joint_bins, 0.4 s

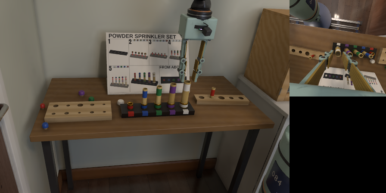R joints 44 15 130 0 36 46, 406 -360 973, 0 0 -100, 100 0 0, 41. Torso joints 20. Base. Camera 766 509 1368, -18 -86 -48, -98 17 6

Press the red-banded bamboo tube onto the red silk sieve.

149 121 134 128 129 107 43 128 128 128 128
